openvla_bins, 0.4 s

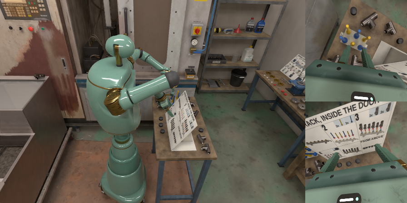R 136 62 1357, 54 66 51, 1 60 -80, 110. L 185 -119 1730, 37 66 65, 28 59 -76, 34. Base. Camera 1991, 3 -80 -61

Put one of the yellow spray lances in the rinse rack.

128 128 128 128 128 128 255 130 130 133 128 128 128 79 128 128 128
